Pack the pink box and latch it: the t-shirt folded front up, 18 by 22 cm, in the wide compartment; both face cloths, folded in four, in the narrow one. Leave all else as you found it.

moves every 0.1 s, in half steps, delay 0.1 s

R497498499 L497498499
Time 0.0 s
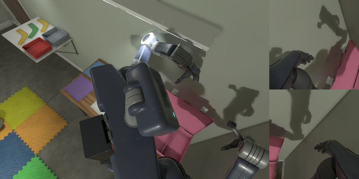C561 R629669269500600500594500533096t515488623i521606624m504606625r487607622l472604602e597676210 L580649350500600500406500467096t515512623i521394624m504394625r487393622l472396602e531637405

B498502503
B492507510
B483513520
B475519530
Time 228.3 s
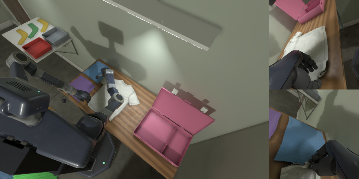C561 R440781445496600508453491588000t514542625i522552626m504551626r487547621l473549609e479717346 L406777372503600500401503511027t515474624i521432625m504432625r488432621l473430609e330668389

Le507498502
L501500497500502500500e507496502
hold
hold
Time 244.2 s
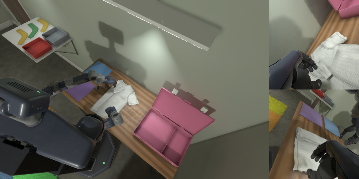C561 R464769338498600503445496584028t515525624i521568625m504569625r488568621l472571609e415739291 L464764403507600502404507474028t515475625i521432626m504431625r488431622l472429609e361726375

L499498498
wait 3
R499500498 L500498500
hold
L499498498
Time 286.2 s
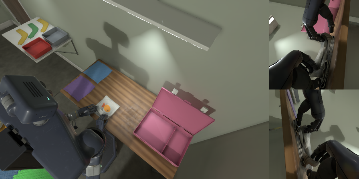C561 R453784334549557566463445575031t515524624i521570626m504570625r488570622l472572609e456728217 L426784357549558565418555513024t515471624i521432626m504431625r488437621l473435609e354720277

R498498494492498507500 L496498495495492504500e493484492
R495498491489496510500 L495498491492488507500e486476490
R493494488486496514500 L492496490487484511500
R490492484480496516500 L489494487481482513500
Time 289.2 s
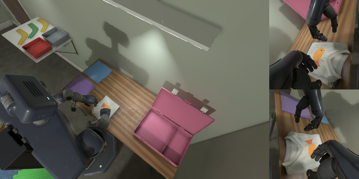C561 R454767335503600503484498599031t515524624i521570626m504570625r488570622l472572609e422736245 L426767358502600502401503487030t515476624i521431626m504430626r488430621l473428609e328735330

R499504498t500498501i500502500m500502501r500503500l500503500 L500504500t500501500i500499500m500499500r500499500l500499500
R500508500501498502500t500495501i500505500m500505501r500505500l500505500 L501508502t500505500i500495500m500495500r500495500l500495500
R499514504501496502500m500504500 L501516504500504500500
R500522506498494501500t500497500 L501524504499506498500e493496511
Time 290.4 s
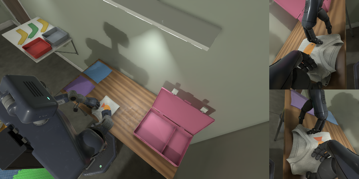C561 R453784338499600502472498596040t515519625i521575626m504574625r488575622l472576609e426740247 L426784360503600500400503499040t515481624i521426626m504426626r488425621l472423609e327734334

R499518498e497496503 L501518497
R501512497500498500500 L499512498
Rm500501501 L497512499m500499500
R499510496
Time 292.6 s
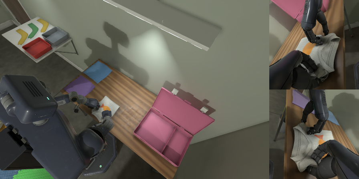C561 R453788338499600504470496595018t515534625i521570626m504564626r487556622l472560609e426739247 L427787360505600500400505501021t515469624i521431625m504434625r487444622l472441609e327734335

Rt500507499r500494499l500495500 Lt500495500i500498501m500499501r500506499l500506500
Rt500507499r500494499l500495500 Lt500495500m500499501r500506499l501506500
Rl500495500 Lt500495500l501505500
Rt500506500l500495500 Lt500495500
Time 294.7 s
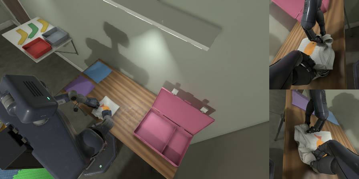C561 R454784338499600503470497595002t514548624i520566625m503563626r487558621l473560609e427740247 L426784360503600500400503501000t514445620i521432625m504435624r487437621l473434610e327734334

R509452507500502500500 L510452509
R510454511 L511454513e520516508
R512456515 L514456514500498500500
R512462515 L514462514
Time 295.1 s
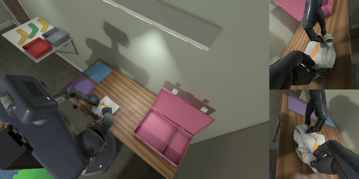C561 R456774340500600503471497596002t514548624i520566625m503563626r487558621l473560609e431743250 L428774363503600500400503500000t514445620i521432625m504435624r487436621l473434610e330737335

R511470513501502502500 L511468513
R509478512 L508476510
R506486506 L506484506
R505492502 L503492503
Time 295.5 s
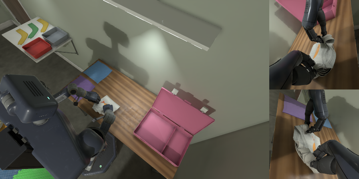C561 R458768344499600503472497596002t514548624i520566625m503563626r487558621l473560609e437746254 L430767366503600500400503499000t514445620i521432625m504435624r487436621l473434610e337741336

hold
R500498500
hold
R499500498
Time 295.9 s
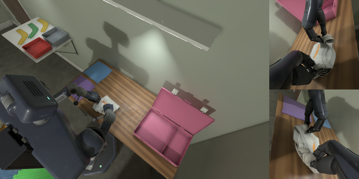C561 R458767344499600503472497596002t514548624i520566625m503563626r487558621l473560609e439747255 L431767366503600500400503499000t514445620i521432625m504435624r487436621l473434610e339742336

hold
hold
L499498496
hold
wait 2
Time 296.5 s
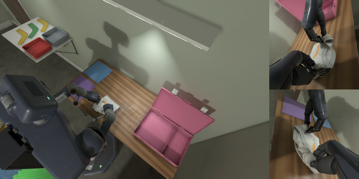C561 R458767344499600503472497596002t514548624i520566625m503563626r487558621l473560609e439747255 L431767366503600500400503499000t514445620i521432625m504435624r487436621l473434610e338742336

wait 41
R503494501501500497500 L503496501501498497500
R504488505 L506488504
R508478510501500497500 L508478510504500499500
R514468514503502497500 L512468515506500498500
R520458520505502496500 L518458521506500498500
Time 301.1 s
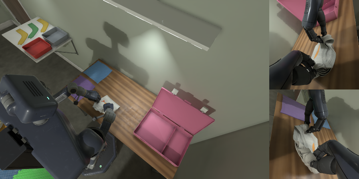C561 R459764345501600504472497596002t514548624i520566625m503563626r487558621l473560609e442748257 L432764367504600501400504499000t514445620i521432625m504435624r487436621l473434610e341743336

R526452525505502496500 L522450526508498497500
R529450526504502494500 L525448527508498497500
R530448525506502494500 L525448527508498499500
R530446525506500494500 L524450525508498497500
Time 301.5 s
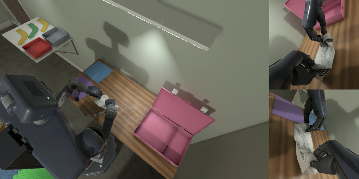C561 R465755351504600507473495596002t514548624i520566625m503564626r487558621l473560609e455751265 L436754373507600506400507498000t514445620i521432625m504435624r487436621l473434610e359750334

R532446524506500494500 L526448525508498497500
R534448524507502495500e578490544 L529448526508498497500
R536450523509502495500 L533448526509500495500
R537450521508502493500 L536448523509500495500
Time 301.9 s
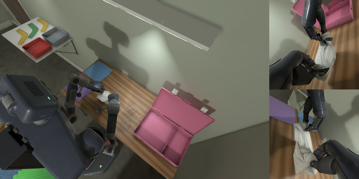C561 R472743357509599512473491596002t514548624i520566625m503564626r487558621l473560609e473751276 L443743380509599511400509497000t514445620i521432625m504435624r487436621l473434610e394749327

R537448519509502495500 L538448518508498493500
R539450513509502495500 L540450511508496493500
R543454508509504495500 L541452506509496495500
R539460501507504495500 L539460501507498495500
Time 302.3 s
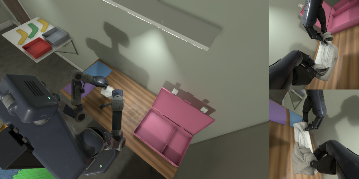C561 R481732362513598518474486596002t514548624i520566625m503564626r487558621l473560609e485747283 L451732384513598517401514497000t514445620i521432625m504435624r487436621l473434610e411743330

R533470497505502496500 L533468497504498494500
R522480496 L522478496504498494500
R514486497503502497500 L511486496
L504494499
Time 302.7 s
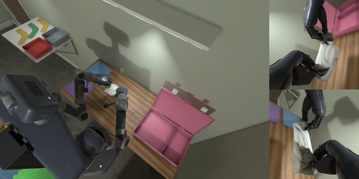C561 R488726362516596521476483595002t514548624i520566625m503564626r487558621l473560609e490744285 L459725384516596521402517496000t514445620i521432625m504435624r487436621l473434610e417740331

hold
hold
hold
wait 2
R497498497 L495498498
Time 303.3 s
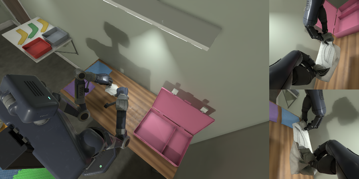C561 R490725362517596522476482595002t514548624i520566625m503564626r487558621l473560609e491744285 L460724384517596522402518496000t514445620i521432625m504435624r487436621l473434610e417739331

hold
hold
hold
B500498500
B500493500
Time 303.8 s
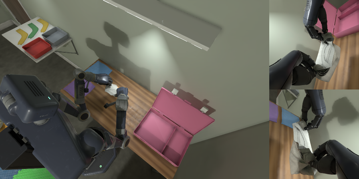C561 R490725362517596522476482595002t514548624i520566625m503564626r487558621l473560609e491744285 L460724384517596522402518496000t514445620i521432625m504435624r487436621l473434610e417739331

B500484500
B500475500
B500467500
R506500494501500502500 B500459500
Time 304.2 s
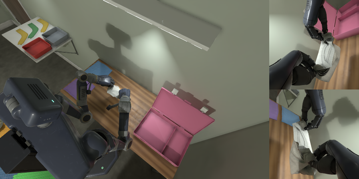C561 R494725358517596522476483595002t514548624i520566625m503564626r487558621l473560609e496744282 L464724381517596522402518496000t514445620i521432625m504435624r487436621l473434610e422739327

B500452500
B500447500
B500443500
B500439500
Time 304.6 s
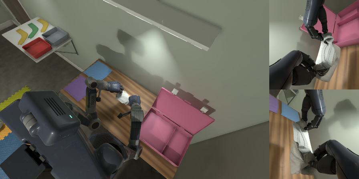C561 R513725344517596522476482595002t514548624i520566625m503564626r487558621l473560609e512744269 L483724367517596522402518496000t514445620i521432625m504435624r487436621l473434610e439739315

B500436500
B500434500
B501434500
B501436500
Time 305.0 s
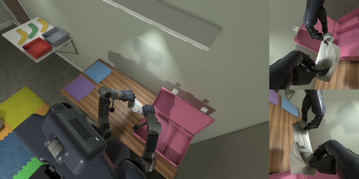C561 R536725327517596522476482595002t514548624i520566625m503564626r487558621l473560609e534744253 L506724349517596522402518496000t514445620i521432625m504435624r487436621l473434610e461739298

B500439500
B500442500
B500446500
B500452500
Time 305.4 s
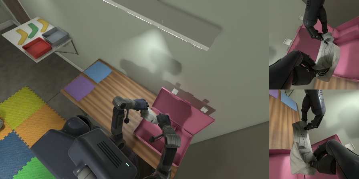C561 R556725312516596522476482595002t514548624i520566625m503564626r487558621l473560609e556744236 L526724335517596522402518496000t514445620i521432625m504435624r487436621l473434610e483739282

B500459500
R494498502 B500467500
B500475500
B500483500
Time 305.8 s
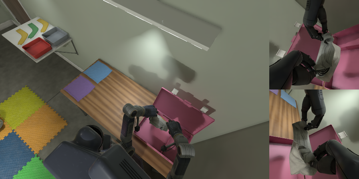C561 R572725300516596522476482595002t514548624i520566625m503564626r487558621l473560609e571744225 L542724323516596522402518496000t514445620i521432625m504435624r487436621l473434610e498739271

B500492500
hold
hold
hold
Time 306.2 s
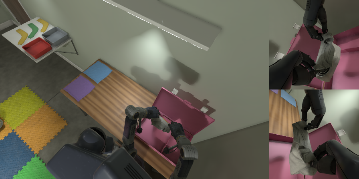C561 R574725299517596522476482595002t514548624i520566625m503564626r487558621l473560609e575744223 L544724321517596522402518496000t514445620i521432625m504435624r487436621l473434610e501739268

hold
hold
hold
hold
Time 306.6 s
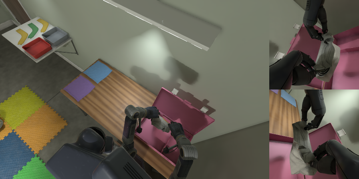C561 R574725299517596522476482595002t514548624i520566625m503564626r487558621l473560609e575744223 L544724321517596522402518496000t514445620i521432625m504435624r487436621l473434610e501739268

hold
hold
R499502503 L501502502
R502506506 L502506506
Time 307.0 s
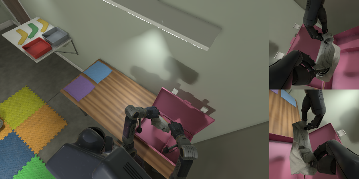C561 R574725299517596522476482595002t514548624i520566625m503564626r487558621l473560609e575744223 L544724322517596522402518496000t514445620i521432625m504435624r487436621l473434610e501739268

R506514511 L506514511
R510520516498500501500 L508522516498500501500
R511530519 L511532519
R512538521498500501500 L515540522498500501500
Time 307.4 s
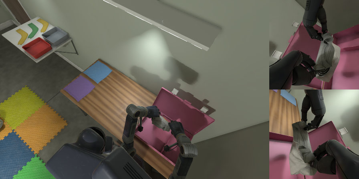C561 R576728302516596521476483596002t514548624i520566625m503564626r487558621l473560609e574744222 L546728324516596521402517496000t514445620i521432625m504435624r487436621l473434610e500740268

R511546519498500501500 L511548519499502503500
R512548517498500501500 L510550516
R510548516497500503500 L510550516498500501500
R510548516497500503500 L510548516497500503500e490504497
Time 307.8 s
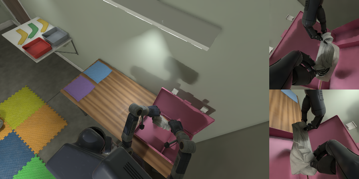C561 R579739306515597519476485596002t514548624i520566625m503564626r487558621l473560609e570746219 L549739329515597520401516496000t514445620i521432625m504435624r487436621l473434610e495743268

R510550516496498501500 L510548516497502503500
R507550512496498501500 L509548512497502503500
R496546499495498504500 L497546499495502504500
R486544484495496504500 L485544482495502504500
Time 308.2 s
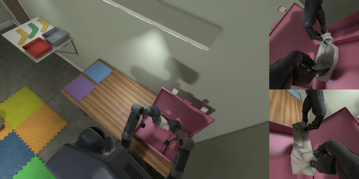C561 R580750309512598516475488596002t514548624i520566625m503564626r487558621l473560609e567748218 L551750332512598516401513497000t514445620i521432625m504435624r487436621l473434610e493744268

R478540474494498502500 L479540471495502504500
R476536468494498502500 L476538468495502504500
R475536467495498504500 L476536468495502504500
R475538467493498505500 L476536468493502505500
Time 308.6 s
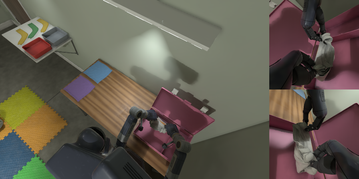C561 R576759303509599512473491596002t514548624i520566625m503564626r487558621l473560609e559750213 L547759326509599512400509498000t514445620i521432625m504435624r487436621l473434610e483748266

R476538468493498505500 L476538468493502505500
R478536470493498505500 L476538468493502505500
R478538470493498505500 L476536470495504504500
R479538471492498503500 L478538474495504504500
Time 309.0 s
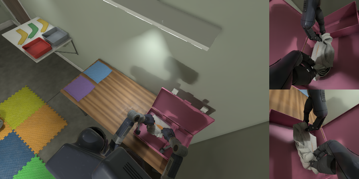C561 R571768297506600507472494596002t514548624i520566625m503564626r487558621l473560609e549752208 L542768319506600507400506499000t514445620i521432625m504435624r487436621l473434610e469751266

R484534478494498502500 L482534479
R488528483 L487528481496502501500
R491520488498498501500 L491520488
R495512491 L495512493
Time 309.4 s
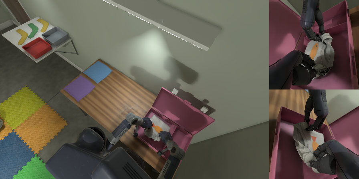C561 R568775292504600504471497596002t514548624i520566625m503563626r487558621l473560609e541752205 L538775314504600504400504501000t514445620i521432625m504435624r487436621l473434610e457752268

L496506495
hold
L500498500501500502500
L500498500
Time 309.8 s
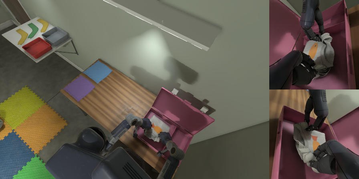C561 R567776291504600504470497595002t514548624i520566625m503563626r487558621l473560609e540752204 L538776314504600504400504501000t514445620i521432625m504435624r487436621l473434610e454752269

hold
hold
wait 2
R501498497
hold
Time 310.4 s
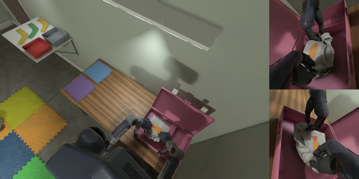C561 R567776291504600504470497595002t514548624i520566625m503563626r487558621l473560609e540752204 L538776314503600504400503501000t514445620i521432625m504435624r487436621l473434610e455752269

hold
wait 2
R497502499 L499502496
R497508497 L498506494
R495514493499500503500 L497514492
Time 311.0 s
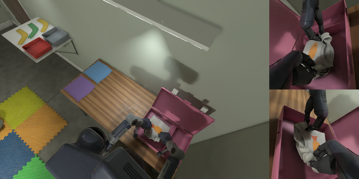C561 R568776291504600504470497595002t514548624i520566625m503563626r487558621l473560609e540752204 L538776314503600504400503501000t514445620i521432625m504435624r487436621l473434610e455752269

R493520492 L495520491498500501500
R490524491 L492522490
R492522490498500501500 L492522490
R495516493 L495518493
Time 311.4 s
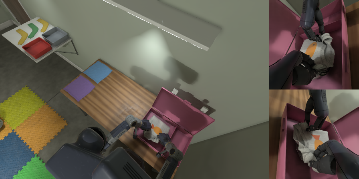C561 R566781290503600503470498595002t514548624i520566625m503563626r487558621l473560609e536751203 L537781312503600503400503501000t514445620i521432625m504435624r487436621l473434610e450751270

R499510496 L498510494498500501500
R499504496 Le496500506
L499500498
hold
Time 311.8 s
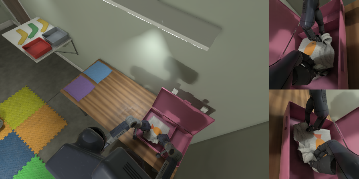C561 R566783289502600503470498595002t514548624i520566625m503563626r487558621l473560609e535751202 L536783311502600502400502501000t514445620i521432625m504435624r487436621l473434610e447751271

hold
Rt505531482 Lt505480488i500517495
Rt503519490i500487496m501493497r500504500l500504500 Lt503492495i500512497m501502499r500497501l500498500
Rt501493499i501498499m501503499r500510501l500509500 Lt502516503i500503499m501496501r500493501l500493500
Rt501477501i501506500m501509500r500513500l500510500 Lt501532504i499496500m500492501r500491500l500491500
Rt500472500i500508500m500511500r500511500l500512500 Lt501535505i499494501m500491502r500492500l500492500
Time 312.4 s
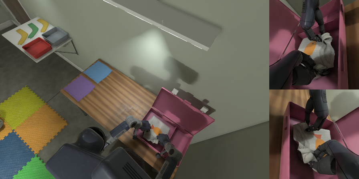C561 R566783289502600503470498595004t515546624i521566625m504563625r487562622l473564609e535751202 L536783311502600502400502501000t514447620i522433625m504435624r487434622l473432610e447751272

Rt500475500i500509500r500507500 Lt500525502m500495501
Rt500489500i500504500m500503500 Lt500510500
Rt500498500i500501500 Lt500502500
hold
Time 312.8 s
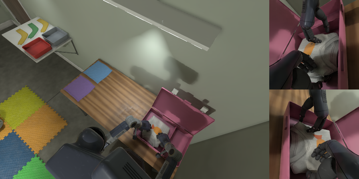C561 R566783289502600503470498595041t515518624i521574625m504574625r487574622l472575609e535751202 L536783311502600502400502501039t515480624i521427626m504427625r487426622l473424610e447751272

Ri500499500
Rt500501500
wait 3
R499492498 L499494498
R499484498 L499486498
R497474499 L499472498
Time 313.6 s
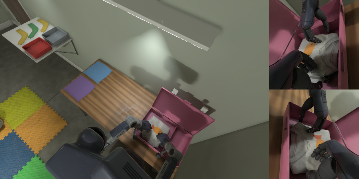C561 R566782289502600503470498595038t515520624i521573625m504574626r487574622l472576609e535751202 L536782311502600502400502501038t515480624i521427626m504427625r487426622l473424610e447751272

R497462497 L499460496
R498446494500504500500 L496446495500496500500
R497436492500508500500 L490438497500494500500
R498432488500510500500 L482434502500490500500
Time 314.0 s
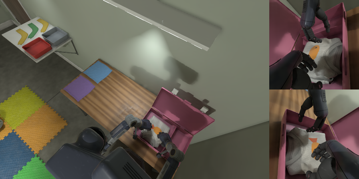C561 R565772288503600503472498596038t515520624i521573625m504574626r487574622l472576609e537751203 L536772311503600503400503499038t515480624i521427626m504427625r487426622l473424610e451751270

R499434485500512500500 L472436506500488500500
R496442482501516502500 L462442505500484500500
R491450482501520502500 L452450509500478500500
R486460479500524500500 L445462512500476500500
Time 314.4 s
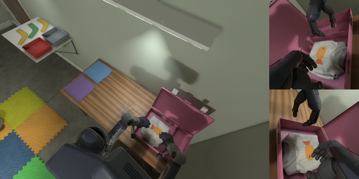C561 R565760286502600503481498598038t515520624i521573625m504574626r487574622l472576609e540752204 L530760312503600503400503491038t515480624i521427626m504427625r487426622l473424610e454752269

R486472479500524500500 L443472512500476500500
R487482481501520502500 L447480511498480501500
R489488487500516500500 L457488509498486501500e458492507
R492494490500510500500 L470494506500490500500
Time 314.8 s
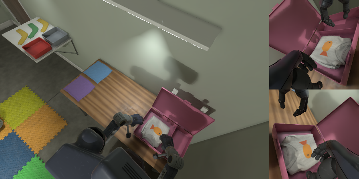C561 R562753281502600503500497600038t515520624i521573625m504574626r487574622l472576609e537751202 L517753315502600503404503472038t515480624i521427626m504427625r487426622l473424610e446751270

R495498493500504500500 L484498504
L492498501500498500500
hold
hold
